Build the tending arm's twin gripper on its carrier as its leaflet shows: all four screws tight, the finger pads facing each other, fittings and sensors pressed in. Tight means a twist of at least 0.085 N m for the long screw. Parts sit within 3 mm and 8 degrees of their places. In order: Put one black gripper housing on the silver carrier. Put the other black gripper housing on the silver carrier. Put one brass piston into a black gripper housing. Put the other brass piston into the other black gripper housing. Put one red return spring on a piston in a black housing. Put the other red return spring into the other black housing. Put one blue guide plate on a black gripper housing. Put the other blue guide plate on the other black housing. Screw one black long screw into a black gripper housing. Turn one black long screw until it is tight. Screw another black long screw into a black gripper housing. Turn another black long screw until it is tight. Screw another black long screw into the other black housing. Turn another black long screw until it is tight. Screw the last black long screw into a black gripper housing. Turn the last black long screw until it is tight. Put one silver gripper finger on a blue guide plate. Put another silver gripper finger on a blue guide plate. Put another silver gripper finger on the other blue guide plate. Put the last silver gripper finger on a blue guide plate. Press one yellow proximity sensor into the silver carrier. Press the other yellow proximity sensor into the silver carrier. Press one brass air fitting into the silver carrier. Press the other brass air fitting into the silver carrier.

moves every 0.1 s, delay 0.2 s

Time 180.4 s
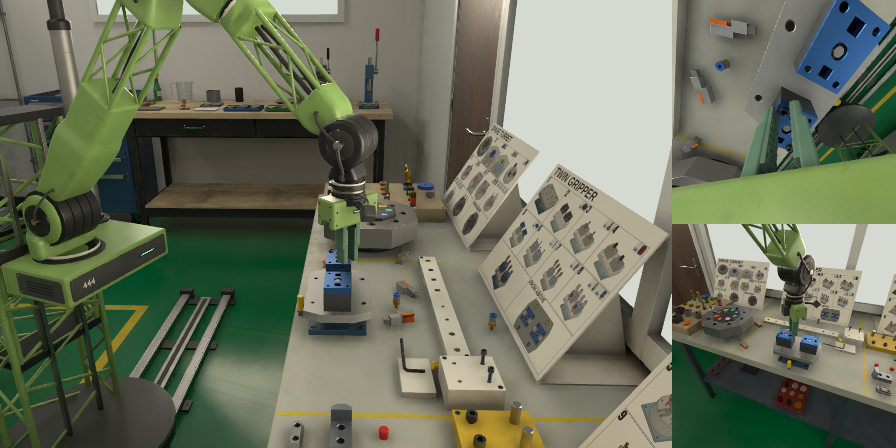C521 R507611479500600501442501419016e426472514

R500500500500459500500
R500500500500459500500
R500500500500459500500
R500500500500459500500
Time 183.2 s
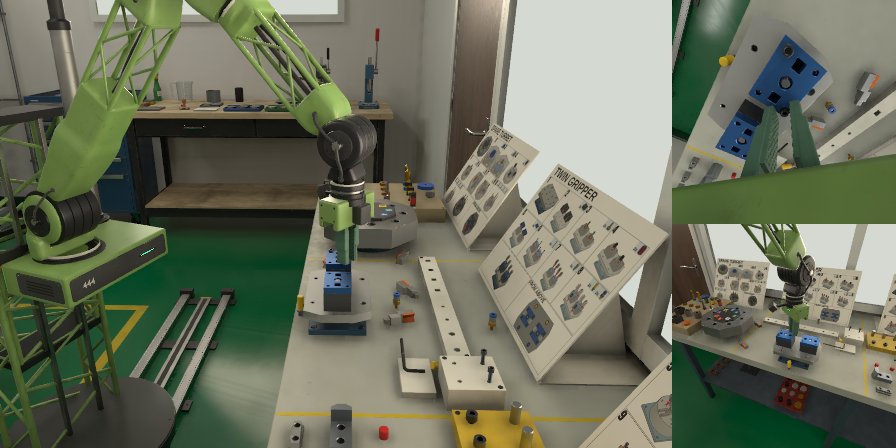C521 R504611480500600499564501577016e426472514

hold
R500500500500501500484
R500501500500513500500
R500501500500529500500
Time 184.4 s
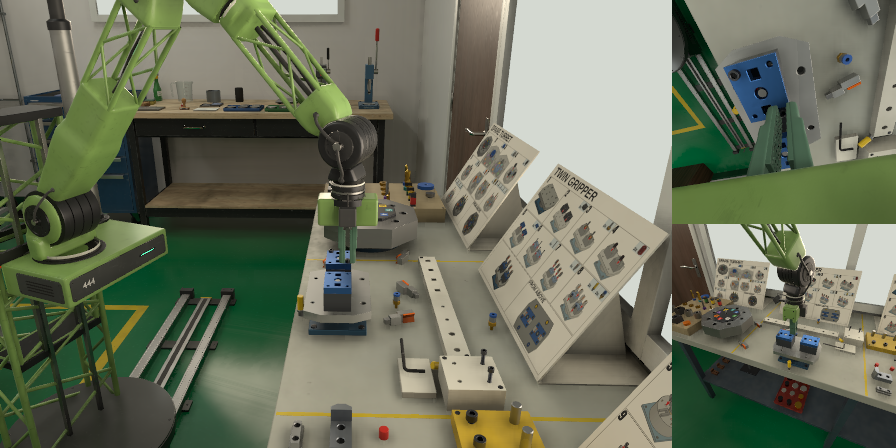C521 R505611481499600499599501484009e426472514

R500500501500539500500
R500500501500540500500
R500500501500540500500
R500500501500540500500
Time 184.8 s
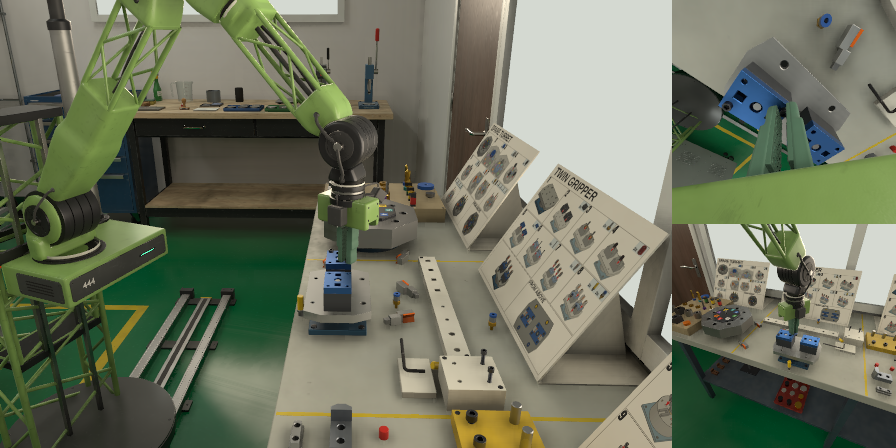C521 R506612481498600500566501425009e426472514

R500500500500541500500
R500500500500541500500
R500500500500541500500
R500499501500541500500
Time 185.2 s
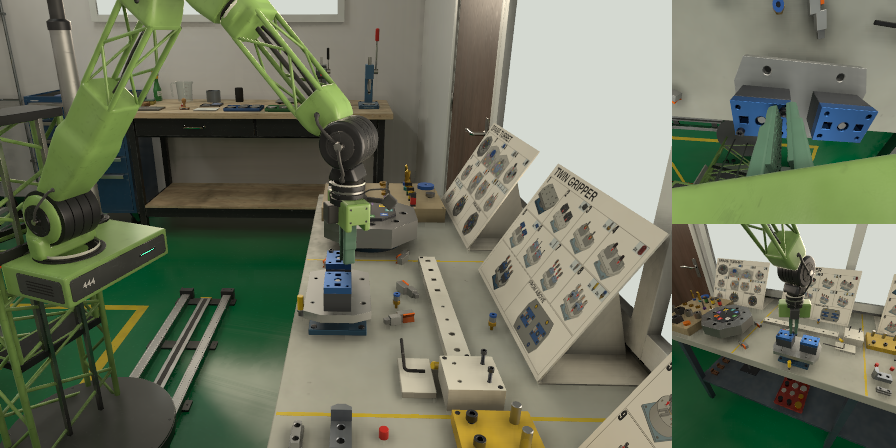C521 R507612480498600501510501400009e426472514

R500499501500541500500
R500499500500541500500
R500499500500541500500
R500499500500541500500
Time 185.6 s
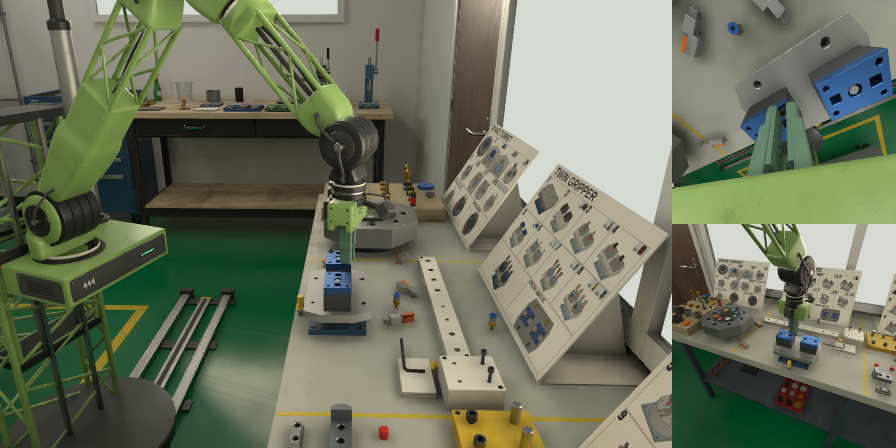C521 R507612480499600501449501414009e426472514

R500499500500541500500
R500500500500541500500
R500500500500541500500
R500499500500540500500
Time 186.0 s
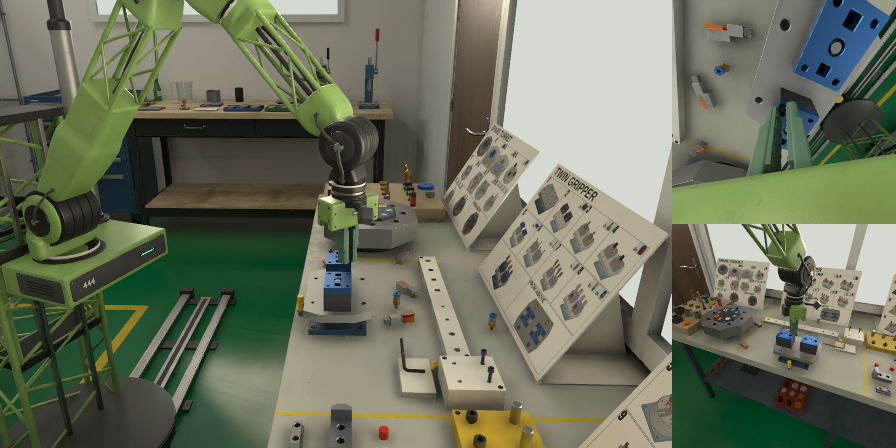C521 R507612479500600502412501453009e426472513

R500499500500540500500
R500499500500541500500
R500499500500541500500
R500499500500540500500
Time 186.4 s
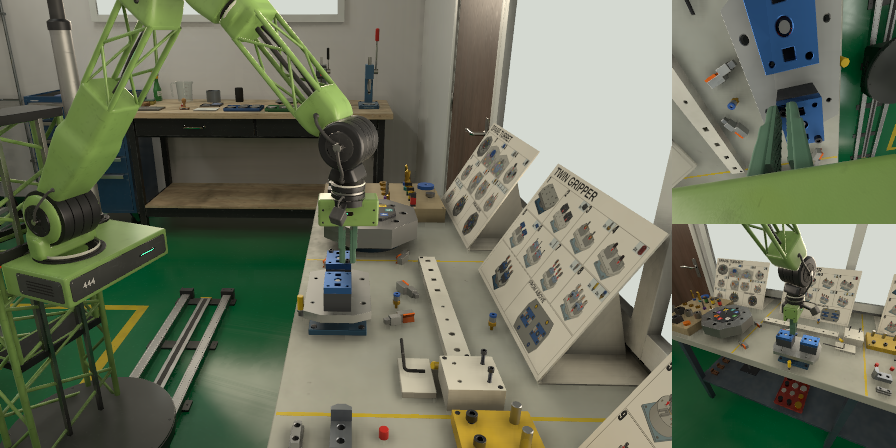C521 R506612478501600501402501522009e426472513

R500499500500539500500
R500499500500540500500
R499499500500541500500
R499499500500540500500
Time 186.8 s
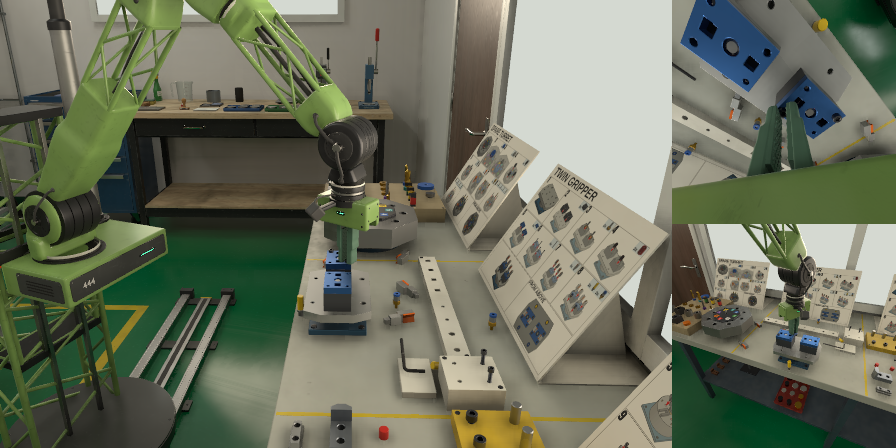C521 R505612478502600500433501574009e426472513

R499500500500539500500
R499500500500539501500
R499500500500536501500
R499500500500522500500
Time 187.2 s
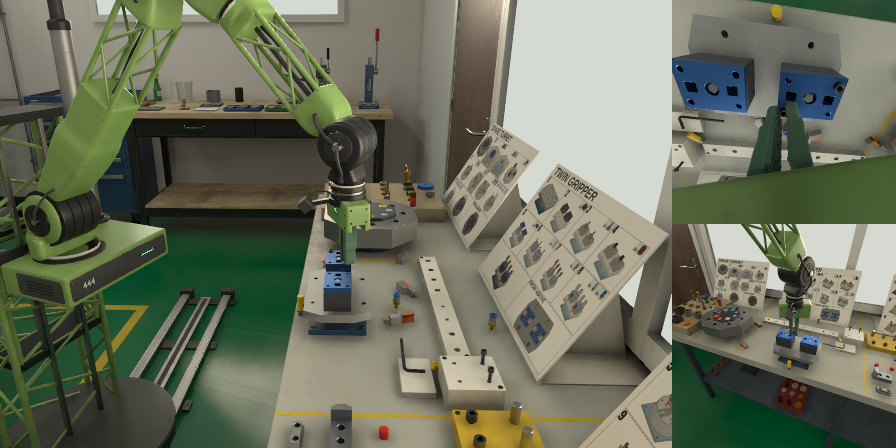C521 R505612479502600499480501598009e426472514

hold
R499500500500501500500
hold
hold
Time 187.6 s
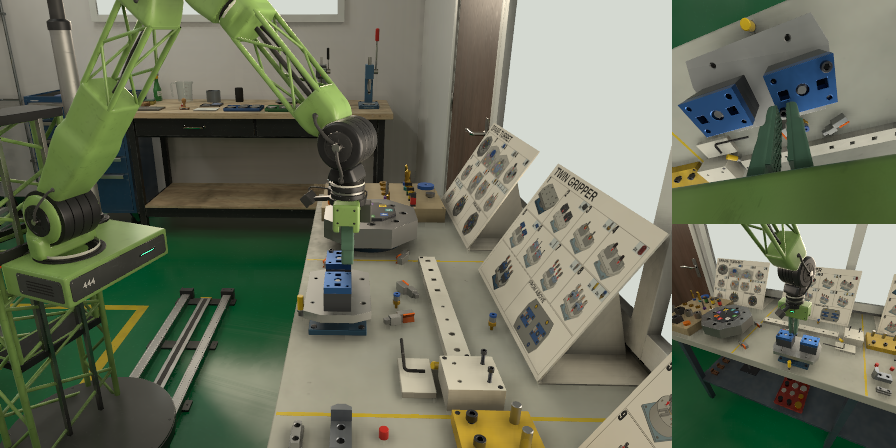C521 R504612479501600499507501600009e426472514

R499499500500482501514
R499499500500465501507
R500499500500459501500
R500500500500458500500
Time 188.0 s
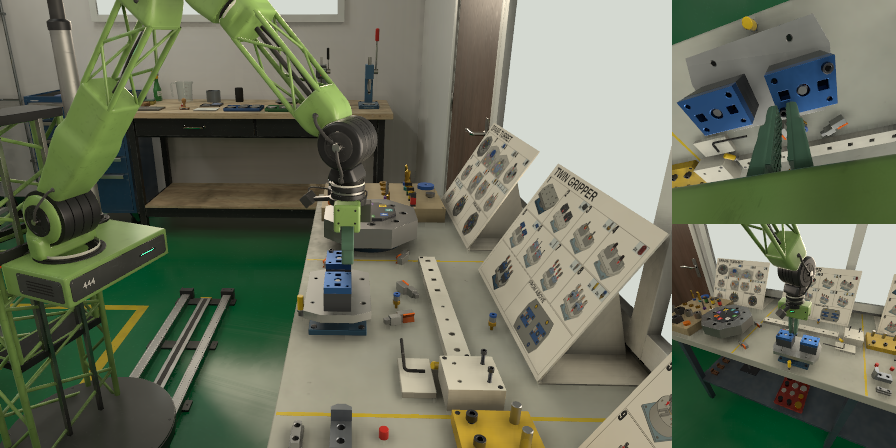C521 R504611479501600499482501598016e426472514

R500500500500459500500
R500499500500459500500
R501500500500459500500
R500500500500459500500
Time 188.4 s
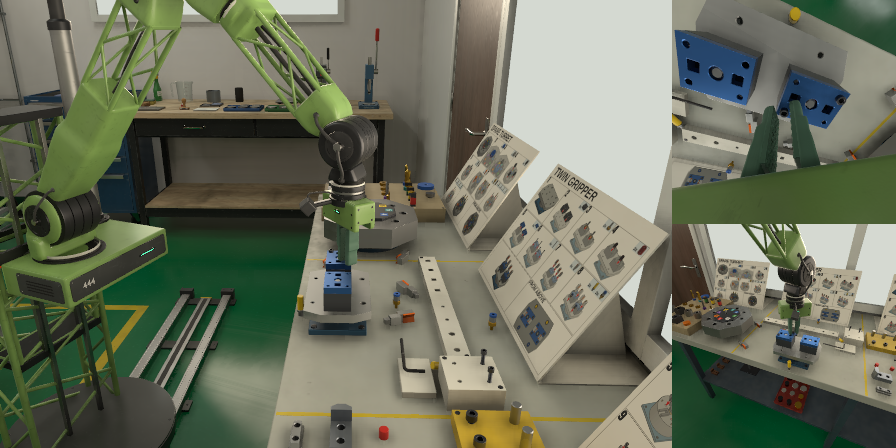C521 R505611478501600500433501574016e426472514

R500500500500459500500
R500500501500459500500
R500500500500460500500
R500499500500460500500
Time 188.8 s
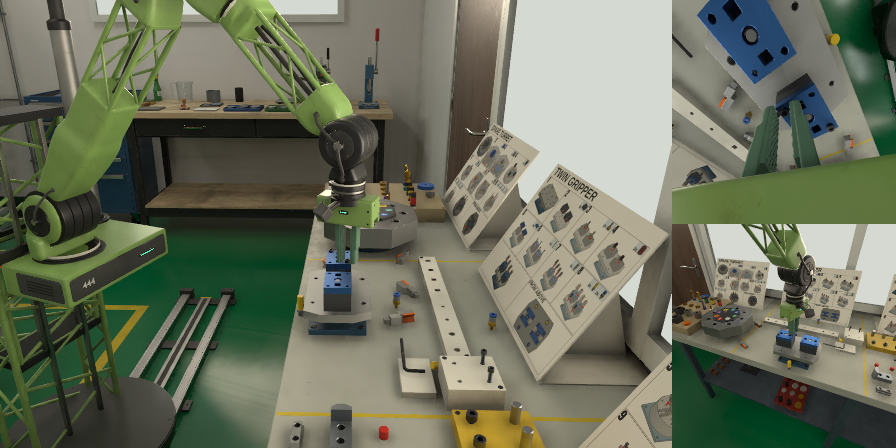C521 R506611478501600500402501520016e426472514

R500500500500459500500
R500500500500459500500
R500500500500459500500
R500500500500459500500
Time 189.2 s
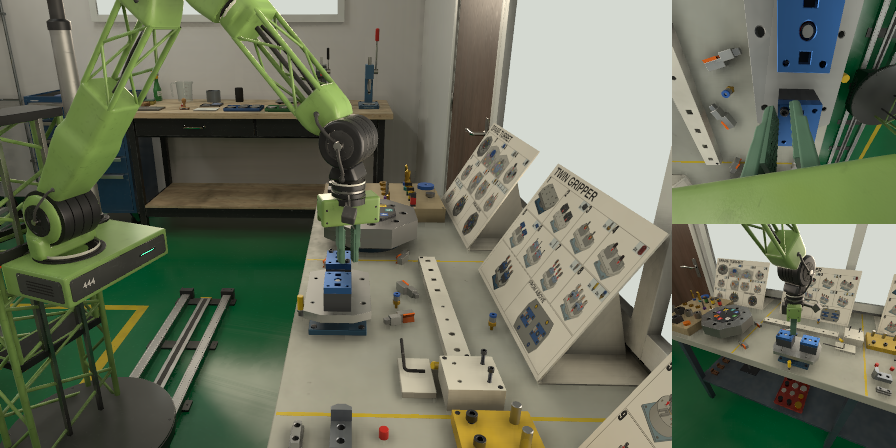C521 R507611479501600501412501452016e426472514

R500500500500460500500
R500500500500461500500
R500500500500461500500
R499500500500461500500
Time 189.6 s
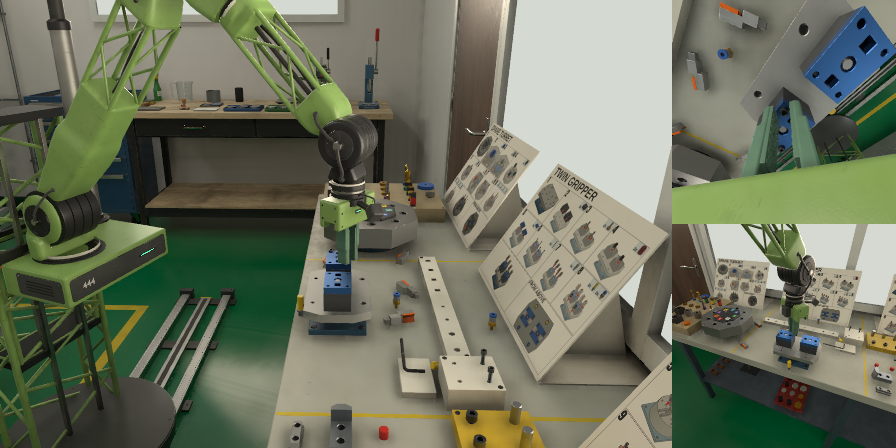C521 R507611480500600501450501413016e426472514

R499500500500462500500
R500500500500462500500
R501500500500461500500
R500500500500461500500
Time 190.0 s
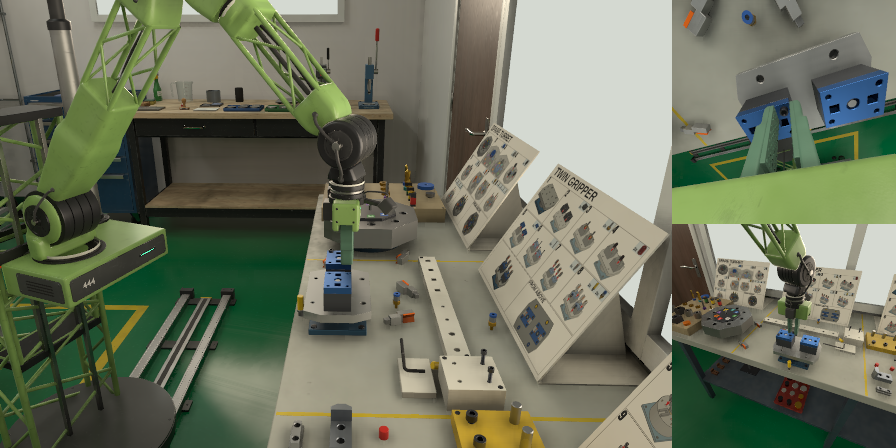C521 R507611480500600501507501400016e425472514

R500500500500461500500
R500500500500461500500
R500500500500461500500
R499500500500460500500
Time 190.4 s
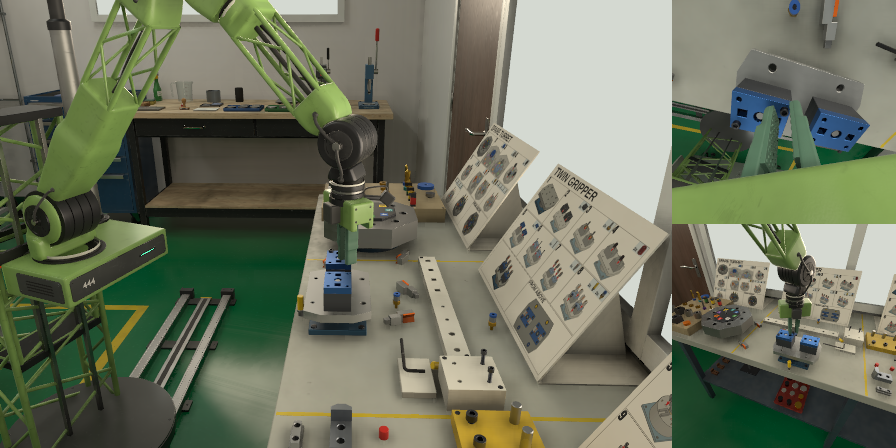C521 R507611481499600501562501422016e426472514

R500500500500459500500
R500500500500459500500
R500500500500460500500
R500500500500460500500
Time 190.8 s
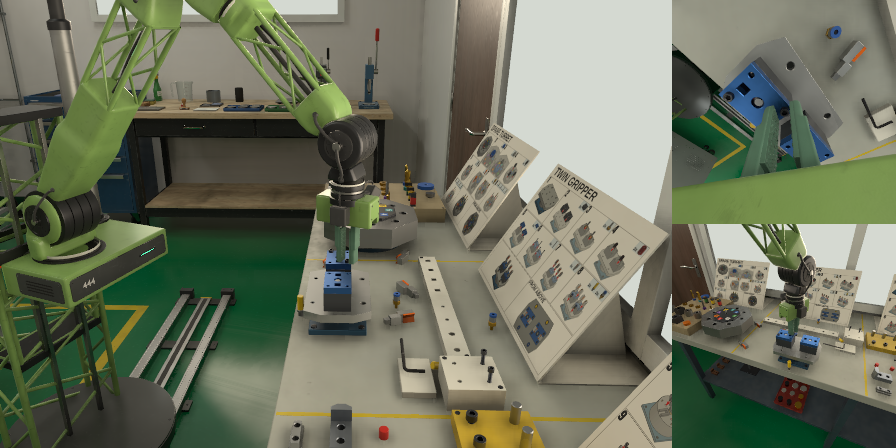C521 R506611481499600500596501472016e426472514

R500500500500459500500
R500500500500459500500
R500500500500459499500
R500500500500459499500
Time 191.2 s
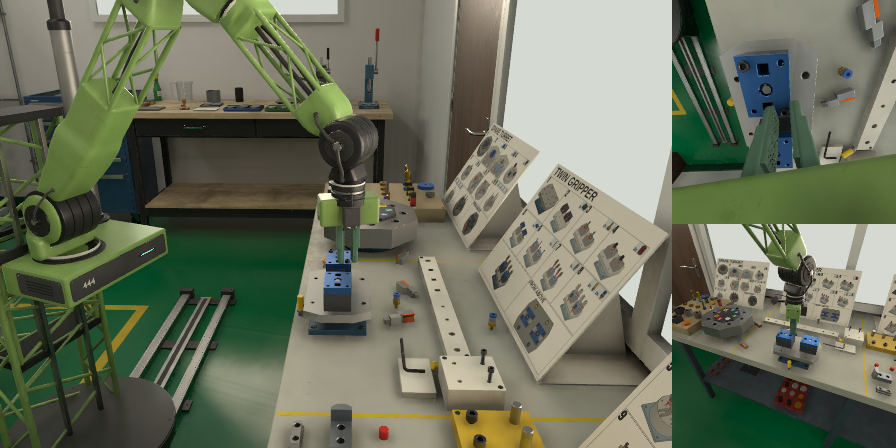C521 R505611481499600500594501534016e426472514

R500500500500469500500
R500500500500485500500
hold
hold
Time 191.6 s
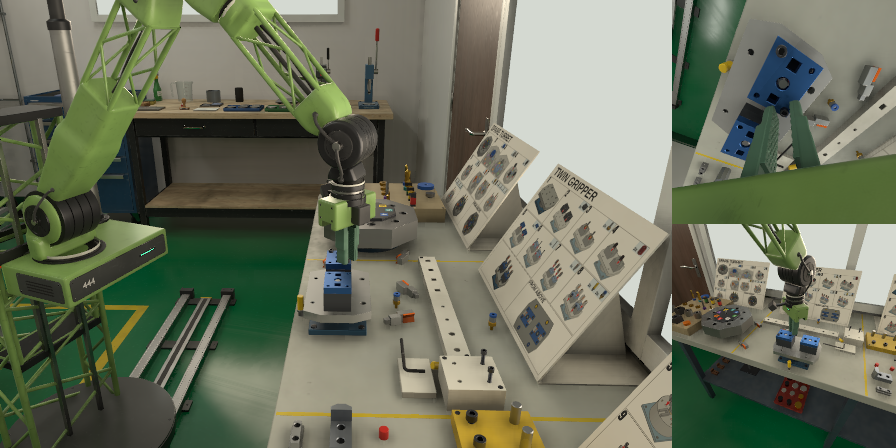C521 R504611480500600499565501576016e426472514

hold
R500501500500518500484
R500502500500535500500
R500501500500541500500
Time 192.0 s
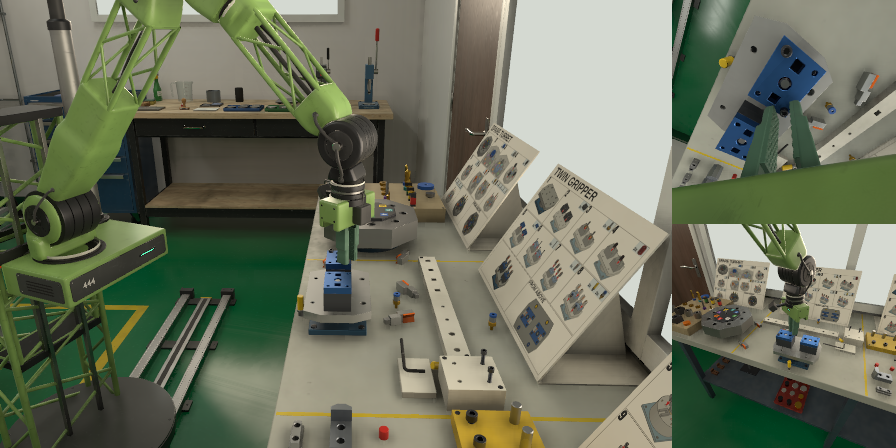C521 R504611480500600499572500569015e426472514

R500501500500541500500
R500501500500541501500
R500500500500541501500
R500500500500540500500
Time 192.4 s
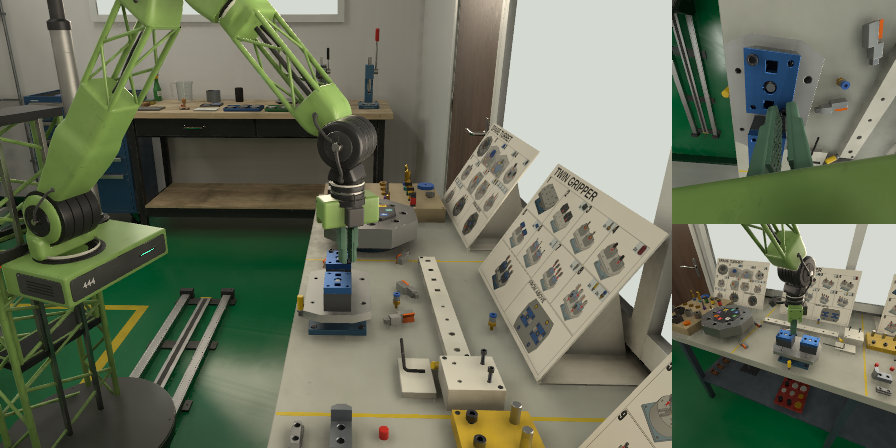C521 R505612481500600499598500521008e426472514

R500500499500539500500
R499500499500539500500
R499500500500539500500
R499500500500539500500
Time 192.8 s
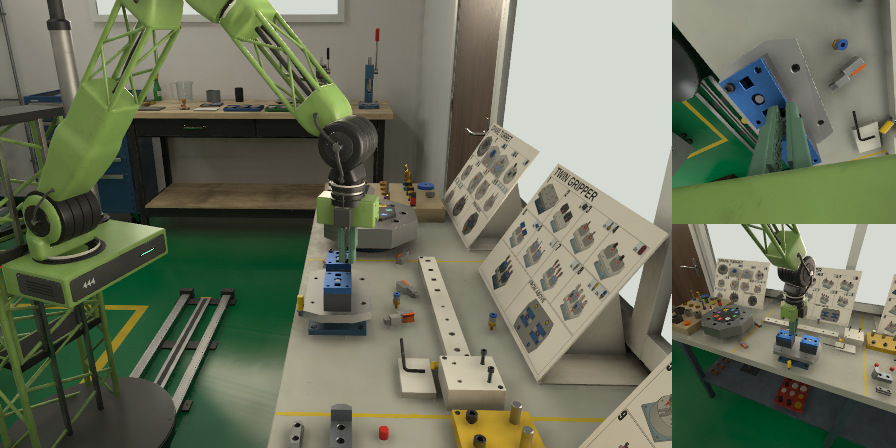C521 R506612481499600500589501454008e426472514

R500500500500539500500
R499500500500539500500
R499500500500539500500
R499500500500539500500
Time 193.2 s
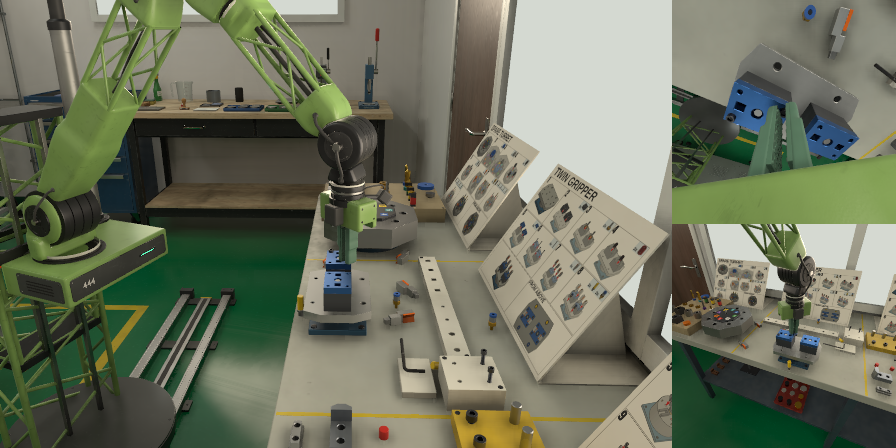C521 R507612481499600500554501416007e426472514

R499500500500539500500
R499500500500539500500
R499500500500539500500
R499500500500539500500
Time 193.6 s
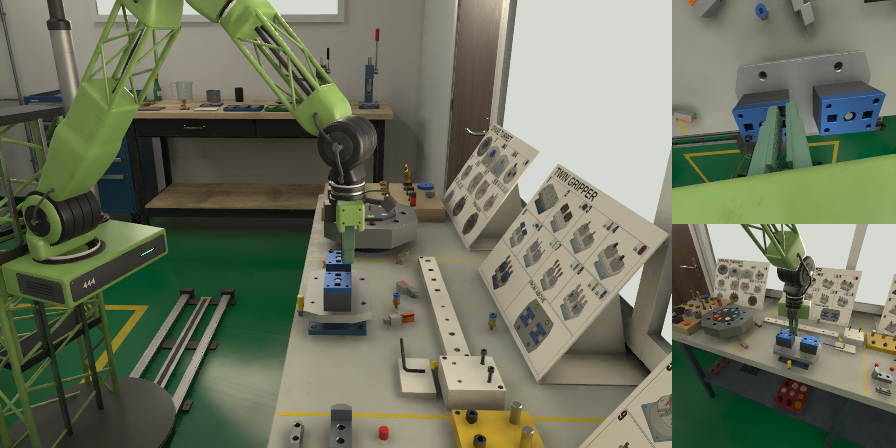C521 R507612480500600501497501400007e426472514

R499500500500539500500
R500500500501539500500
R500499500501539500500
R500499500500539500500
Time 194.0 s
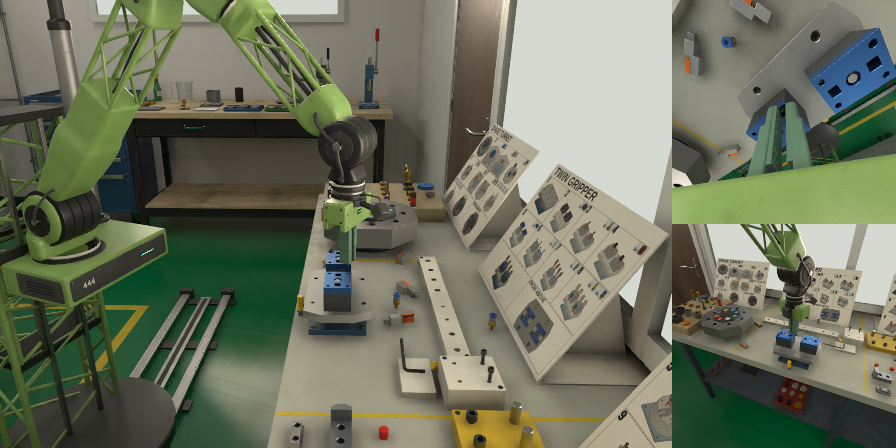C521 R507612479500600501441501419007e426472514

R500499500500539500500
R500499500500539500500
R500499500500539500500
R500499500500539500500
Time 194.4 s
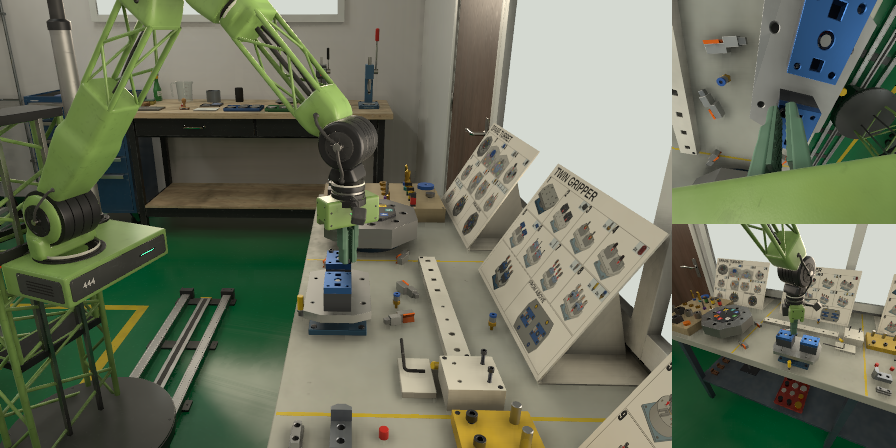C521 R507612478501600501403501474007e426472514

R500499500500539500500
R500499500500540500500
R500499500500541500500
R500499500500541500500
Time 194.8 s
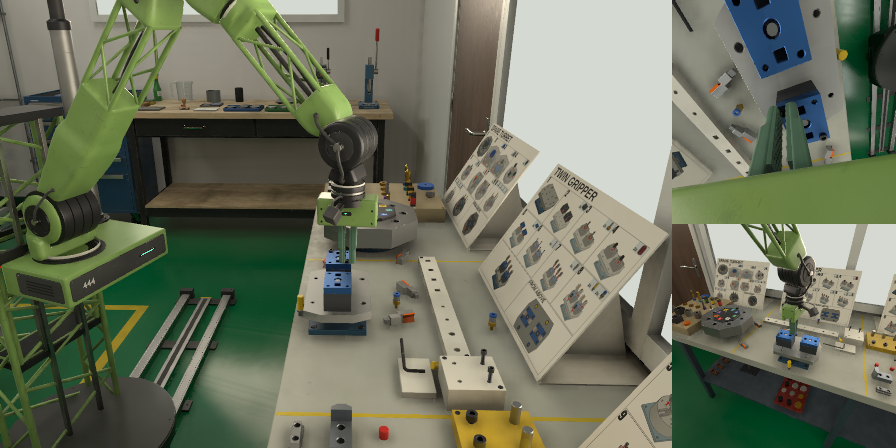C521 R506612478501600500403501526007e426472514

R501499500500541500500
R500500500500495500500
hold
hold
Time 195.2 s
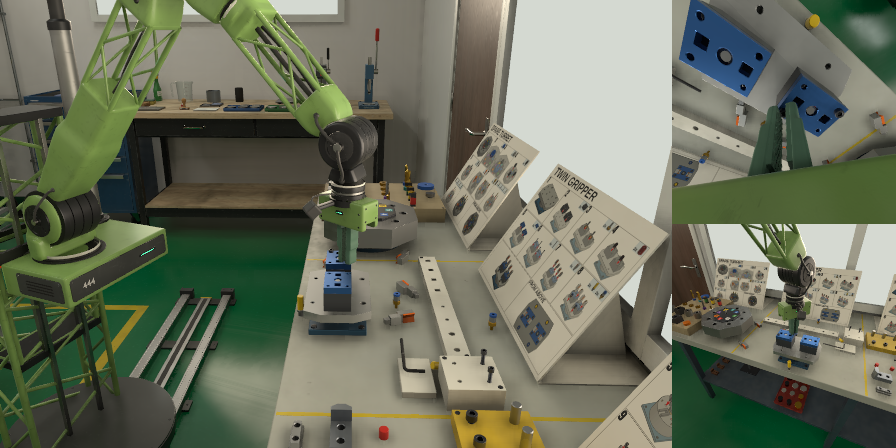C521 R505612478501600500425501567008e426472514

hold
hold
R500500500500499500515
R500500500500499500509
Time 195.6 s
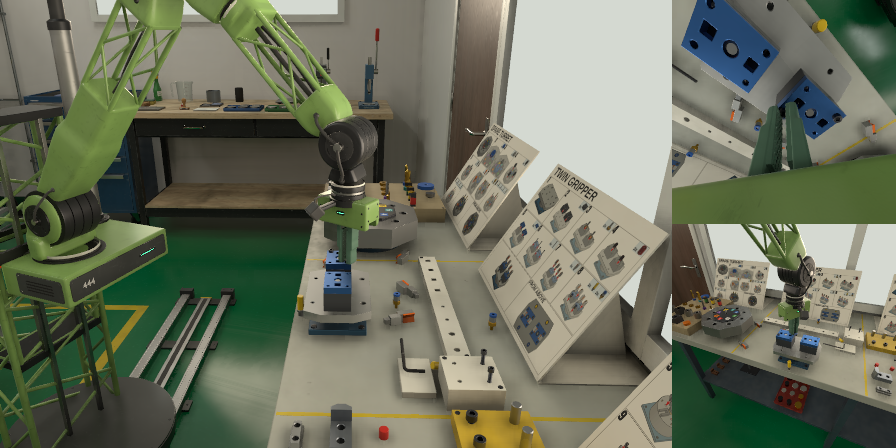C521 R505612478501600500418501558007e426472514

hold
hold
hold
hold
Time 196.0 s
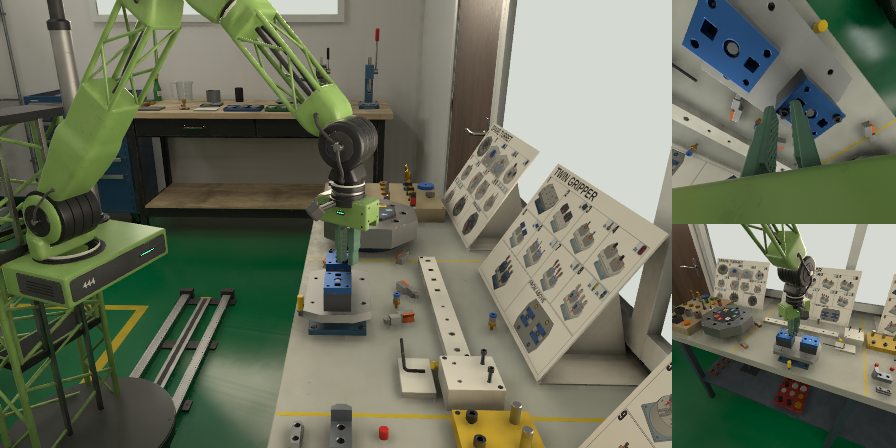C521 R505612478501600500418501557017e426472514

R500499500
R500489500
R500479499500497500500
R505480492500486500500
R513489485500474500500
R521497478500468500500
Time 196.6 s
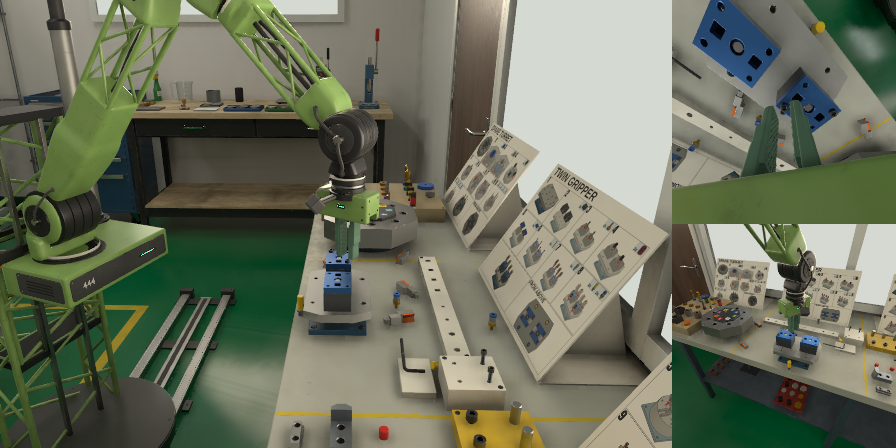C521 R505606478501600500415501553017e423470514

R525498474500466500500
R528501470500465500500
R529502469500466500500
R530503468500466500500
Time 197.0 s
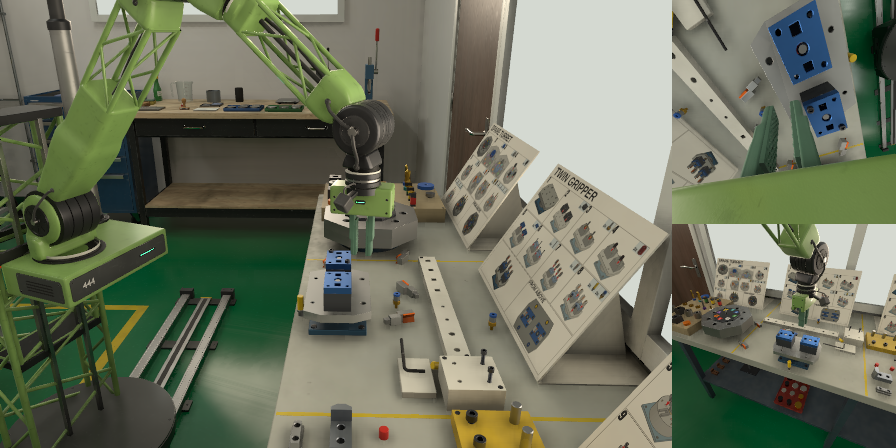C521 R516604467501600501400501507017e430477508

R531504468500466500500
R530506468500467500500
R529506468500467499500
R529507468500467499500
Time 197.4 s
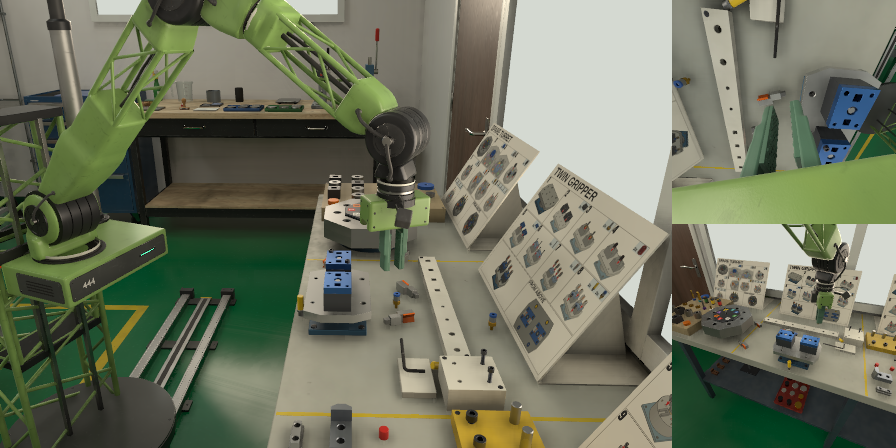C521 R531605452500600501413500450017e439489499

R529507468499466500500
R530509468499466500500
R530510468500467499500
R529512469500467499500
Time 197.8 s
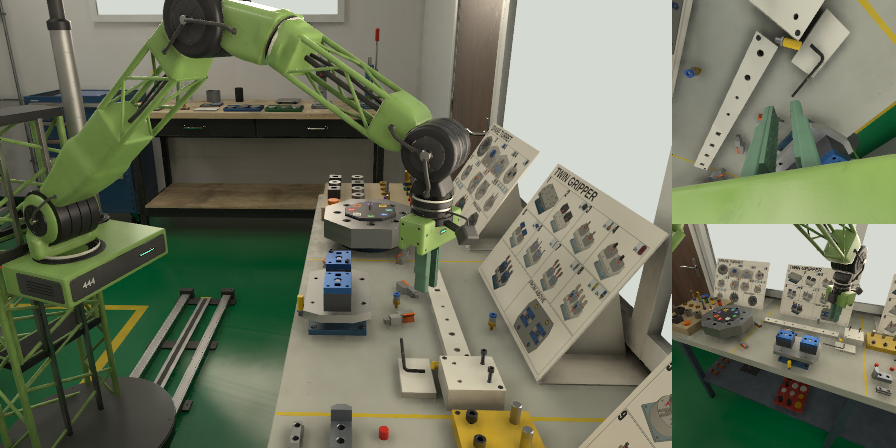C521 R543608440499600501444500417017e449504490

R527514471500466500500
R523516475500468500500
R519517480500471499500
R513515487499476499500
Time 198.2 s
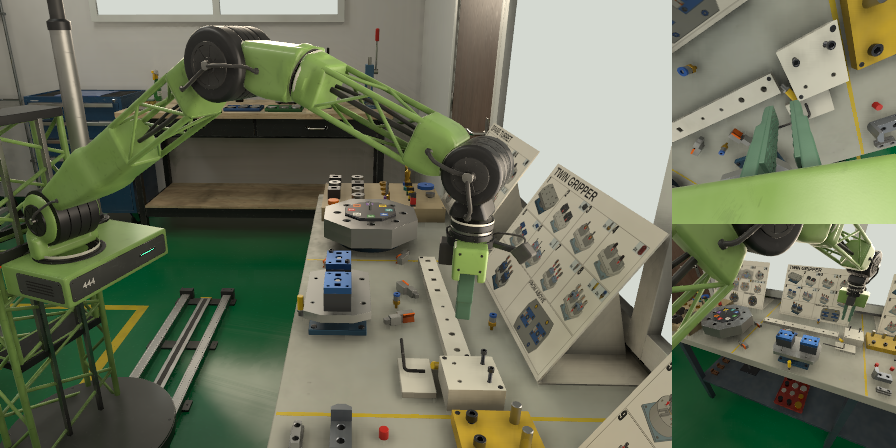C521 R555613428498600502492501400017e458522481

R507515492499482499500
R502509497500490500500
R500503499500497500500
hold
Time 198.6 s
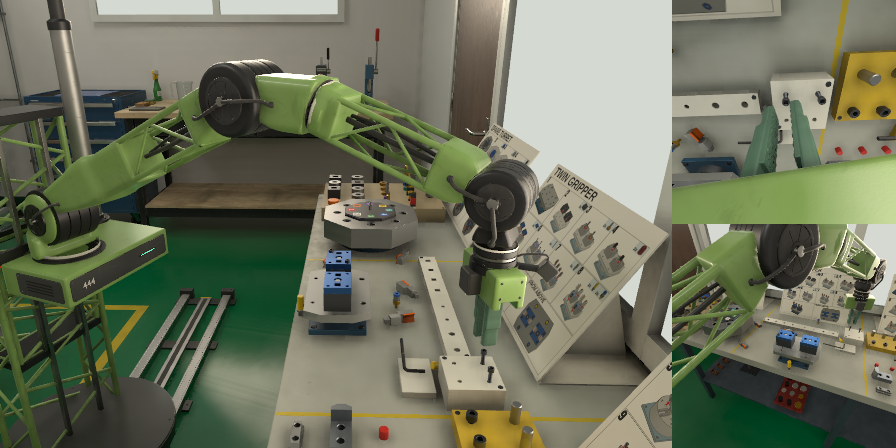C521 R560620423499600501524501403017e461530478

hold
R500500500500500500506
hold
hold
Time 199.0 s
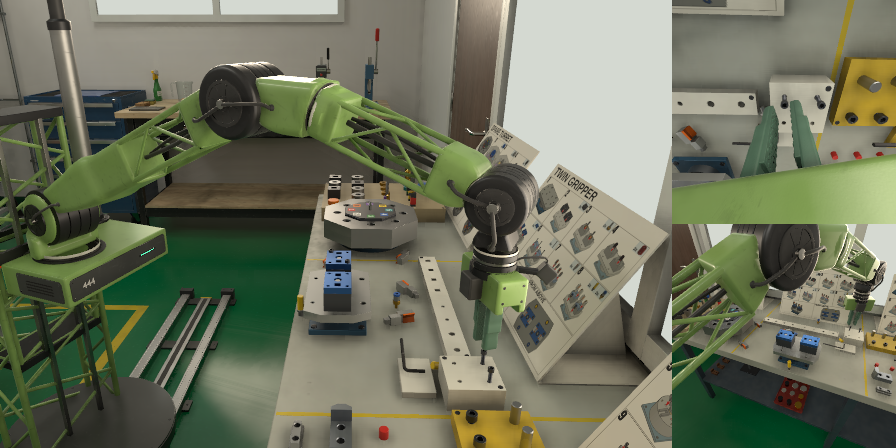C521 R560620423499600501525501403017e461530478

hold
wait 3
R501505499500501500500
R501510499500502499500
R500512500
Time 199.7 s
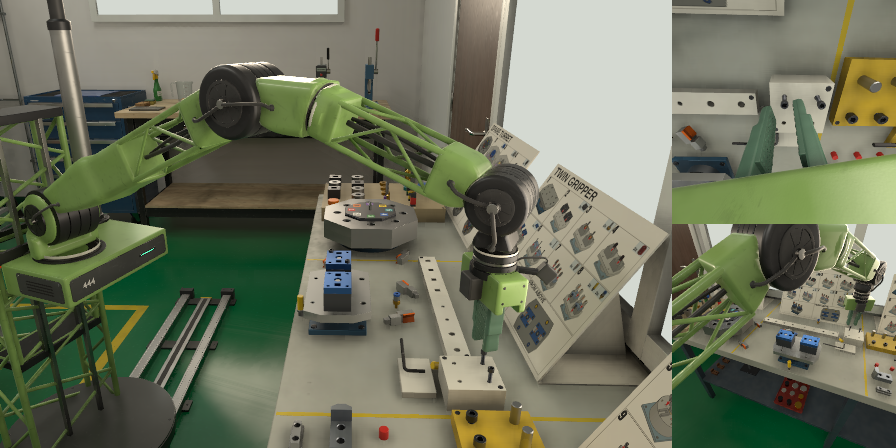C521 R560620423499600501525501403023e461530478

R498509501500500500500
hold
R500502500
hold
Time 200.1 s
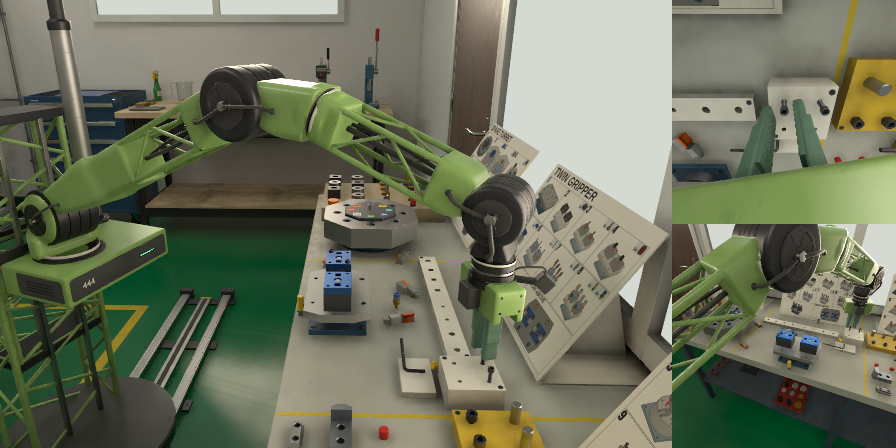C521 R560625423499600501524501403023e462531478

hold
R500500500500500500478
hold
hold
hold
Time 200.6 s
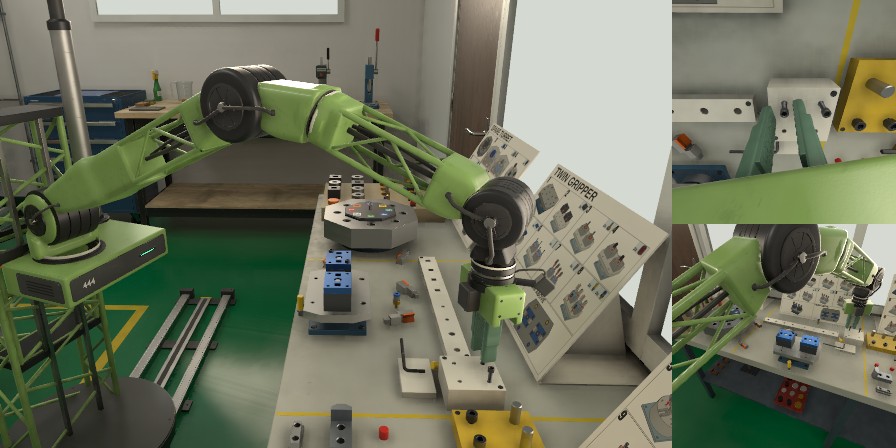C521 R559625423499600501524501403014e462531478

hold
hold
hold
hold
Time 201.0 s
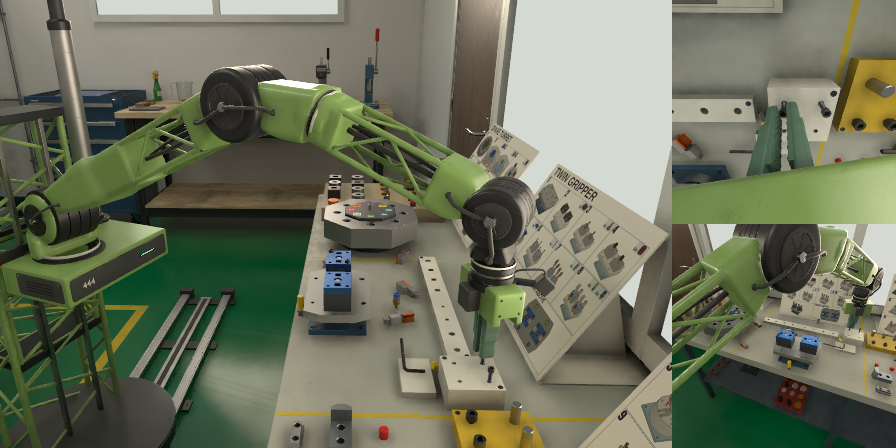C521 R559625423499600501524501403008e462531478

R500499500
R500489500
R500476500
R500463501500497500500
R498457502500492500500
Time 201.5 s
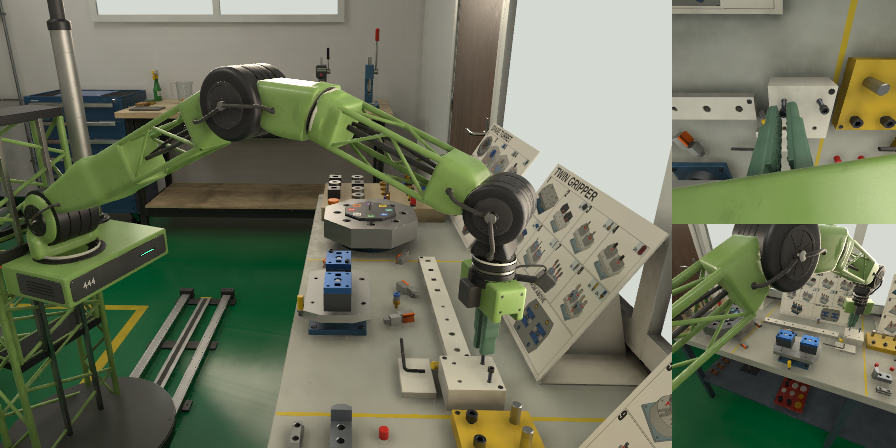C521 R559617423500600501524501403008e461529478

R489459508500483500500
R478466516500474500500
R471474522500469501500
R467482525500468501500
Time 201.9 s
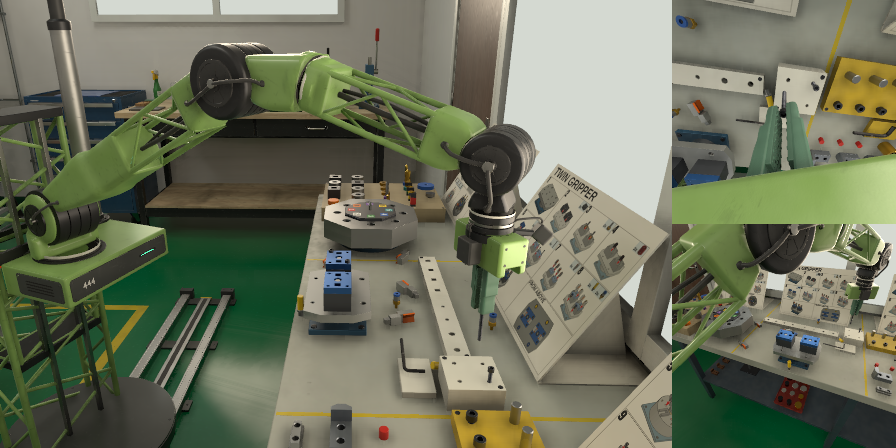C521 R554603427500600500547500412008e455516482

R465487526500468501500
R463488527500469500500
R463491528500469500500
R463492528500469501500
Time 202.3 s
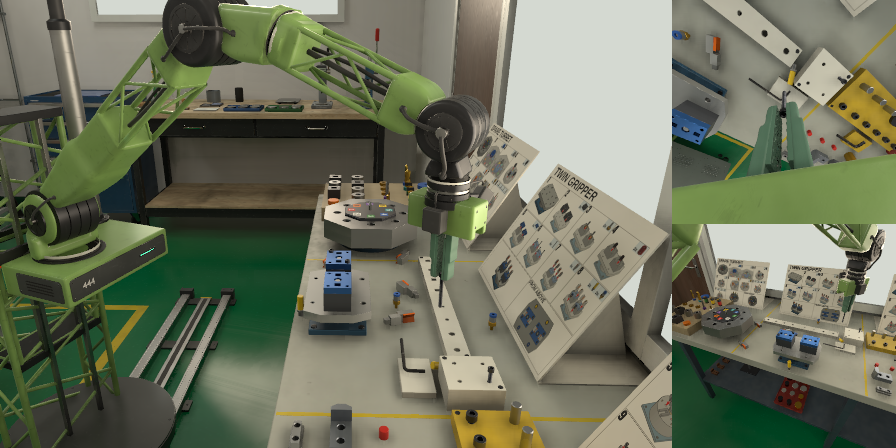C521 R536596440500600499586500450008e442496491

R463494528501469501500
R462497528501469501500
R461498528500469501500
R461500529500468500500
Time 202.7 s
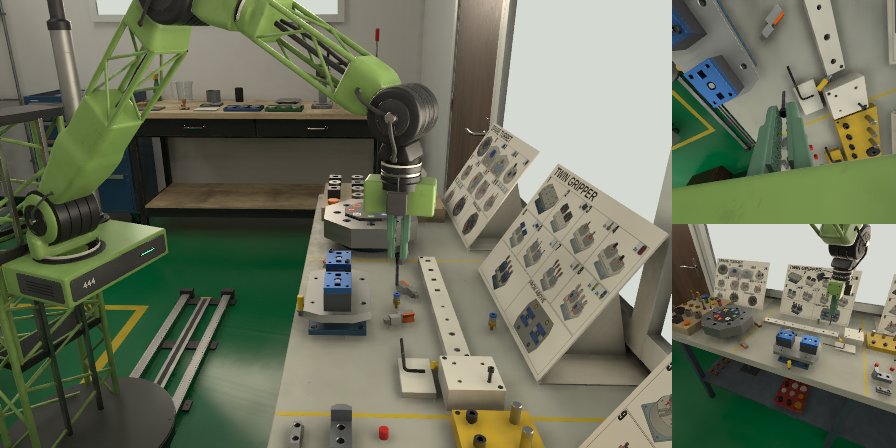C521 R519594453499600499600501495008e430481499

R462501527500468500500
R465501525500468501500
R471504521500470501500
R475506517501472501500
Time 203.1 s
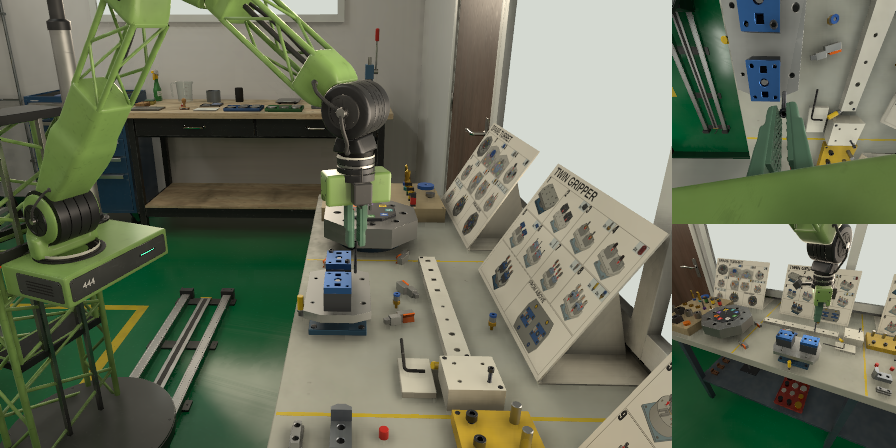C521 R502594464500600498590501543008e419469507

R483506512501477501500
R491505507500483500500
R497503503500491500500
hold
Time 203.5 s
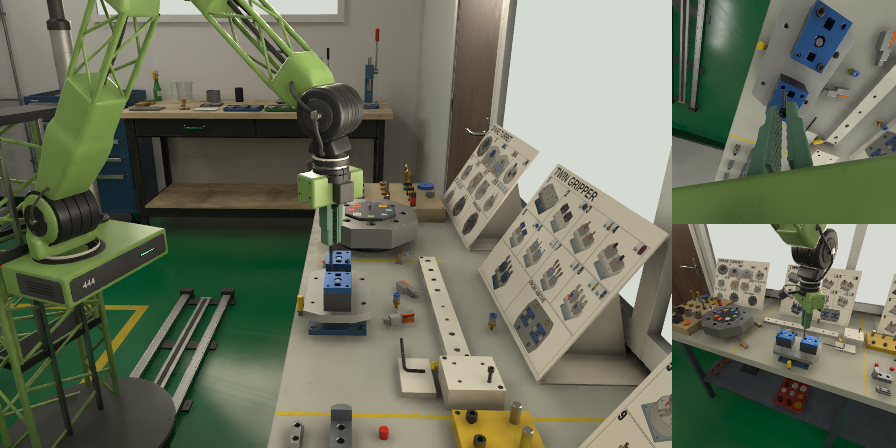C521 R495597468500600499573501569008e414466510

hold
R500500500500500500500
R500500500500500500507
R500501500
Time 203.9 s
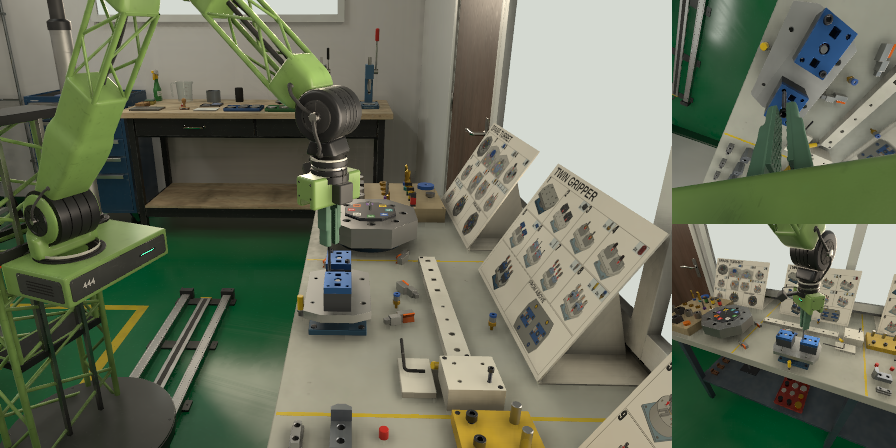C521 R495597468500600499572501569008e414466510

R500502500499500501500
R500504500
R500506500
R500506499
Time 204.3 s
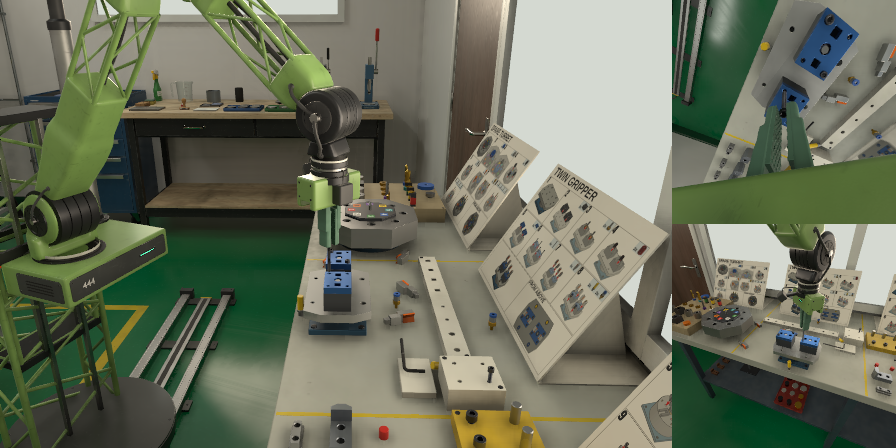C521 R496598468499600498572502569009e415466510

R500505500
R500506500
R500506500
R500506500
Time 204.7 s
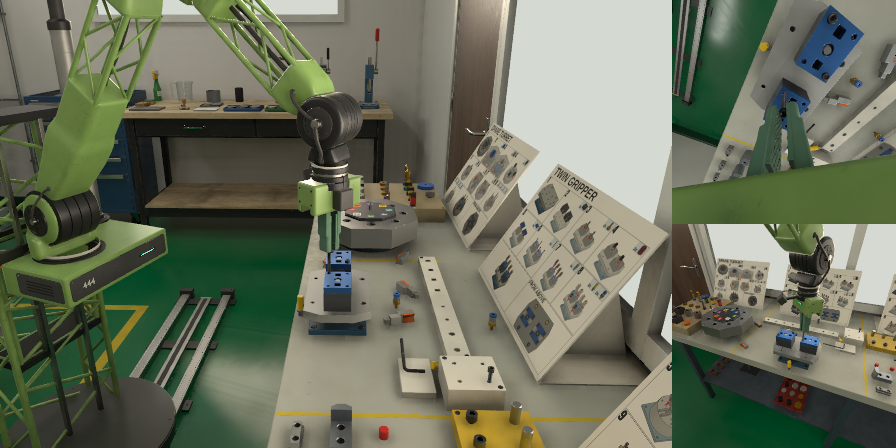C521 R495601468499600498572502569009e416467510

R500506500
R500506500
R500506500
R499505500
